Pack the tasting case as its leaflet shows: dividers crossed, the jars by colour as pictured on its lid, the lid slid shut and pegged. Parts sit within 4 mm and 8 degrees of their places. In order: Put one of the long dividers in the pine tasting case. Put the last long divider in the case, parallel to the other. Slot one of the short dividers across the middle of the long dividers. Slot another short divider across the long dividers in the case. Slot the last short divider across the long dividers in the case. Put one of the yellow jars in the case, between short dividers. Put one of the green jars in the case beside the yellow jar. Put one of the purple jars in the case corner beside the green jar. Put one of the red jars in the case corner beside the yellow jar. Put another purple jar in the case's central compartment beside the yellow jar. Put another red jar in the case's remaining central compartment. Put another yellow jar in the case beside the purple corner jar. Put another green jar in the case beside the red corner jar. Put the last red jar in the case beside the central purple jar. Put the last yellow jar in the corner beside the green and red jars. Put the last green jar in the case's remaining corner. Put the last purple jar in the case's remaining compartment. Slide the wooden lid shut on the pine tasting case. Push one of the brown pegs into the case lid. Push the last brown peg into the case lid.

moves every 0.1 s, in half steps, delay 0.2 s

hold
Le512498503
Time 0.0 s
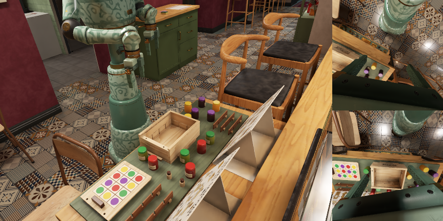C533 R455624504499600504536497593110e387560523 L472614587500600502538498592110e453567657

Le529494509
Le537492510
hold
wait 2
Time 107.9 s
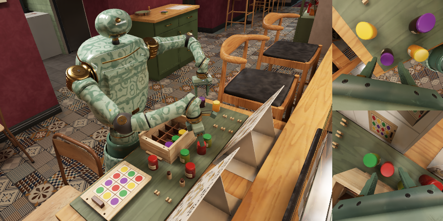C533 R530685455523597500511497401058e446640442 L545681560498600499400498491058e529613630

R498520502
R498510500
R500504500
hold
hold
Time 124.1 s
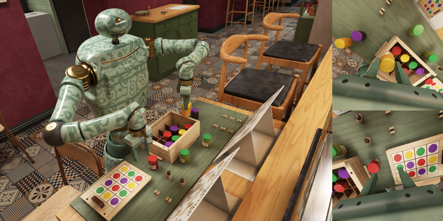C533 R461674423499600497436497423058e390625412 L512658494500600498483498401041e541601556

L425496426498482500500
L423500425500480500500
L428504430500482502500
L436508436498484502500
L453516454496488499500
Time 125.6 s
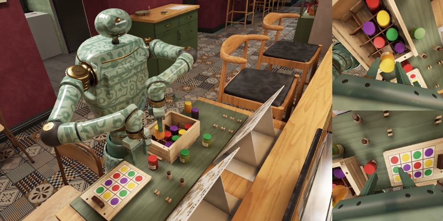C533 R461674421500600496438497422058e389625412 L482669465501600498508498400041e520606524

L498554502
L500546500
L500536500498498502514
L502520502498498500505
L500506502500500500500
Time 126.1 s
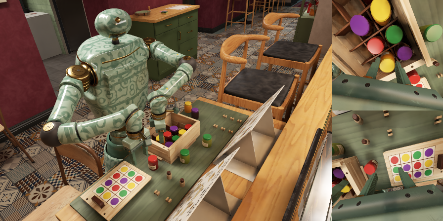C533 R461674421500600496438497422058e389625412 L482684464500600498509498400046e520616524

hold
hold
hold
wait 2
L502474502
L505450503500498500500
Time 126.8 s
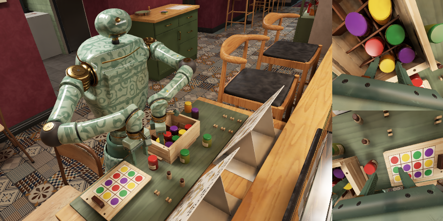C533 R461674421500600496438497422058e389625412 L482686465500600498509498400046e519616524

L526446504501488496500
R503500505 L549458503503478495512
R519504523 L571470504506470493500
R539510544 L587476505506466493500
R547520554 L593482507504466493500
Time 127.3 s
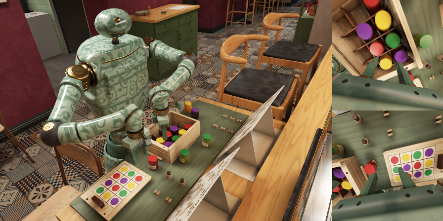C533 R461674422500600496438497422058e389625412 L487676465503600498517498401058e522609526

R545526553 L595488507506466491500
R530528538 L591494506506466491500
R514526520 L591498506504466491500
R504516509 L591504506504466491500
L591512506504468491500
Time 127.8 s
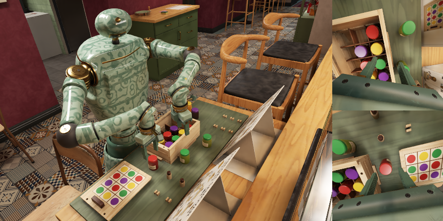C533 R471680433499600496438497422058e402630413 L511672466509599505547501412058e526604530

L585522507504468491500
L572532508504470491500
L546534504504476493500
L522532503503484495500
L508520502501492496500
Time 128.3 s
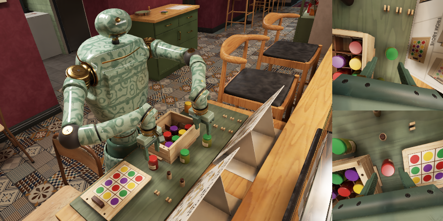C533 R472682434500600496438497422058e403631414 L534676468514598513571499430058e526607530

hold
hold
hold
R500500500 L500510500
L500522500
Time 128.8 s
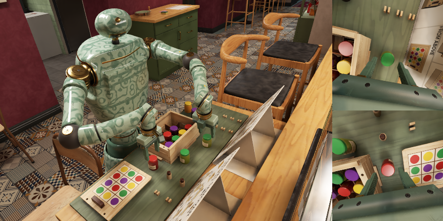C533 R472682434500600496438497422058e403631414 L537681468515598515577498436058e525611528

L500526500
L500524500
L498518502e498506498
L498512502e498500498
hold
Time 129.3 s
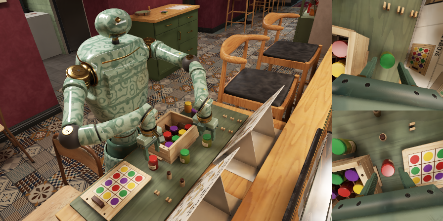C533 R472682434500600496438497422058e403631414 L537686468515598515577499436058e524614528

L500500500
hold
L500498500500500502460
L500498500500500502460
L500500502500500500460
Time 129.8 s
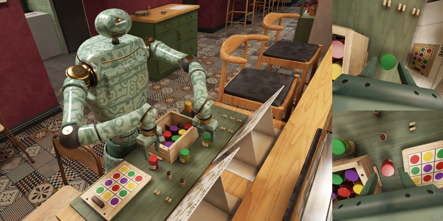C533 R472682434500600496438497422058e403632414 L537688468515598515576499436058e524614527

L500500502500500500490
L500500502500500500490
L500500502500500500490
hold
hold
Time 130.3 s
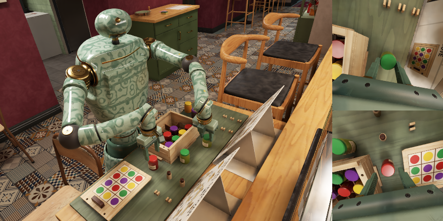C533 R472682434500600496438497422058e403632414 L537688468514598515576498435041e524614528

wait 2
L500468502
L500434502500498500500
L495416503500490500500
L490416508502480500500
L480420516500470500500
L470428526500466500500
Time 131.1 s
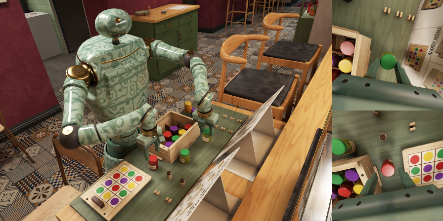C533 R472682434500600496438497422058e403632414 L536675468514598516579498439041e526605530

L459442538500466500500e514438528
L448456548502464502500e513440532
L443470555502464502500
L438480556502464500500
L436490557502464500500
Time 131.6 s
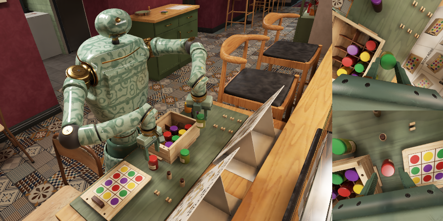C533 R472682434500600496438497422058e403631414 L528661476509598518593498463041e529592536

L436496555500464502500
L439504552500466502500
L444510549502468502500
L457516537502474500500
L472516524500482500500
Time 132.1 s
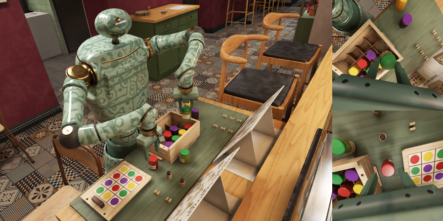C533 R472682434500600496438497422058e403632414 L510659491502598520600498497041e533582546

L487510511
L495502505
hold
hold
L500526500
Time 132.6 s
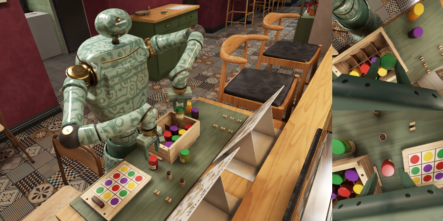C533 R472682434500600496438497422058e403631414 L505662495500598520600498508041e533581547

L500552502
R498510500 L500566502
R498522502 L500564502500498500500
R498526502e496524507 L498558502
R498524502 L498552500
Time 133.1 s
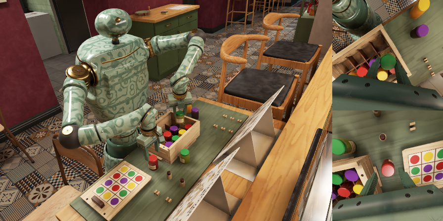C533 R472683434500600496438497422058e403632414 L505671496500598521600498508041e534587545

R498518502 L500544500
R500512502500500500500 L500534502
R500506502 L500520502
hold
hold
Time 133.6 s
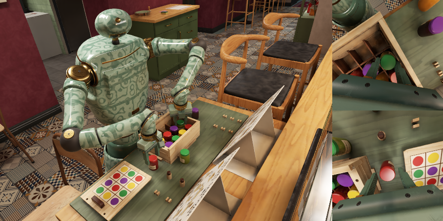C533 R472689434499600497438497422058e402636416 L505685496500598521600498509041e535597542

R500498500500500500460 L498500502500500500514
R500498500500500500460 L498500502500500500505
R500500500500500500460
R500500500500500500490 L502498500
R500500500500500500490
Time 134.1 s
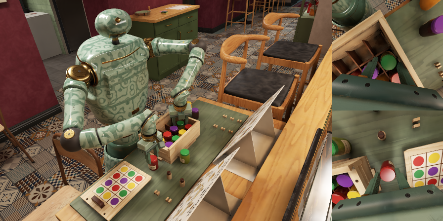C533 R472689434499600497438497422041e402636416 L505686496500598521600498509055e534598542

R500500500500500500490
hold
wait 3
R498464500 L500466502
R500428502 L500436502
R501404515 L499428504
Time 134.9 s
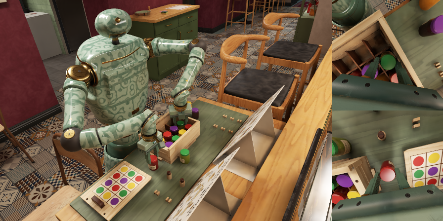C533 R472689434499600497438497422041e402635415 L505685496500598521600498509046e535596542

R505400532 L501440513500500500512
R514412555 L512460540
R521430579 L519478568
R524450596 L525496590
R524466604 L525506598
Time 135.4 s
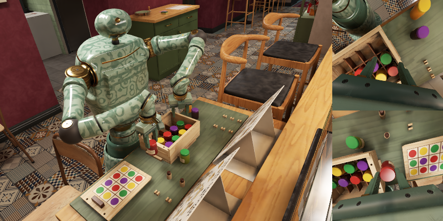C533 R473667440500600497438497422041e408623412 L506671499500598520600498509058e536587548

R525478606 L524512602502500502500
R525488608 L526516604
R525496608e584494546 L526520604502500500500
R525500606 L525524600
R523504597 L522526591e504536599
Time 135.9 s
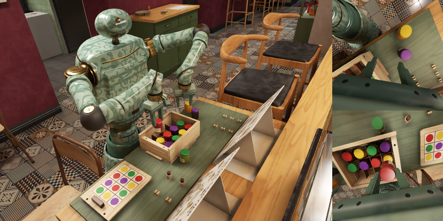C533 R481659470499600496438496422041e433614421 L514673527499598520600499509058e544587578

R520508584 L521528579e499550594
R515512561 L516526557e496552571
R509514541 L509522535
R504510519 L502514517
L501504504
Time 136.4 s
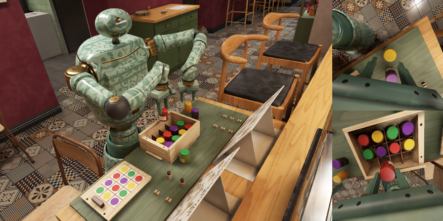C533 R486661490499600496438496422041e447614431 L520679546499598520600499509058e544597598

hold
hold
R500528500
R500556500 L500502500
R500566500 L500512500
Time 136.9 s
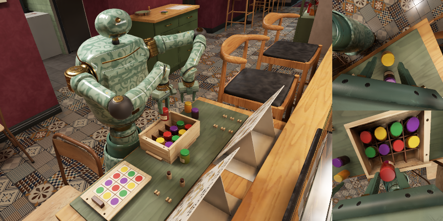C533 R487663493499600497438497422041e448615433 L520681548499598521600499509058e544599600

R500564500 L502520502
R500560500e486558507 L502526502
R500552500 L500524502
R500544500 L498518502
R500534500 L500510500
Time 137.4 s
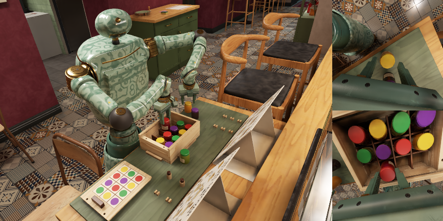C533 R487682493499600497438497422041e445631435 L520686548499598521600499509058e544602599

R498520500 L500506500
hold
hold
R500498500500500500515 L498498502502500500460
R500498500500500500505 L500498502502500500460
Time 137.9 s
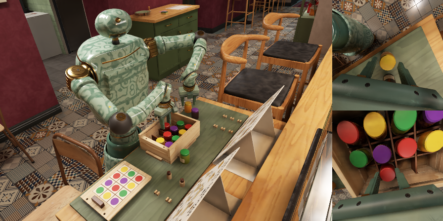C533 R487687493499600497438497422041e444635436 L520688548499598521600499509058e544603598

L500500500500500500460
hold
hold
hold
R500476500 L495466495
R501452496500500500512 L491434486
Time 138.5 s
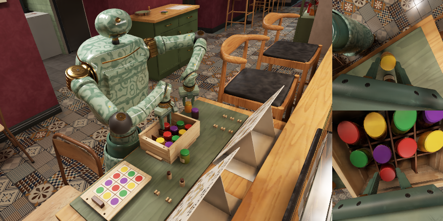C533 R487687493499600497438497422046e444635436 L520688548499598522600499509041e544602598

R506448481502500502500 L482418469
R516458458503500505500 L472420451
R527470434505500507500 L464430434
R535476420506500508500 L458444425
R538482412506500508500e480498481 L451456417
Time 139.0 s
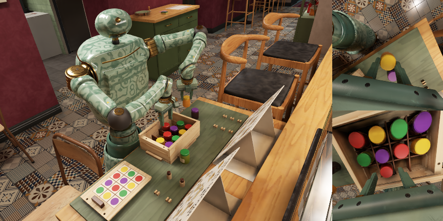C533 R490677487497600498438497422058e443626431 L516671541499598521600499509041e544590589

R539488408506500508500 L448466414
R536494412505500507500 L448476414
R536498412505500505500 L450482415
R536506412505500505500 L454490422
R536514414505500505500 L458496431
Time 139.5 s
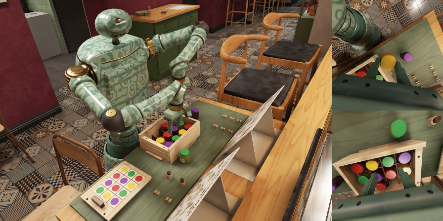C533 R499673465490599504438497421058e440625428 L504662521499598522600499509041e541582567

R532524423503500505500 L470504450
R526532438503500505500 L481508467
R517536461501500504500
R511534480500500502500 L497500495
R504520493
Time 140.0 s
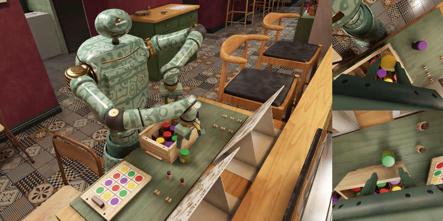C533 R507678444484598510438498421058e444626432 L495661505499598522600499509041e535582549

hold
hold
R500500502
hold
hold
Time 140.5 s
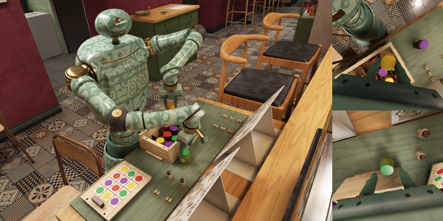C533 R509683441483598510438497421058e445628434 L494662504499598521600499509041e534582549

hold
R502498502
hold
hold
hold
L498526502
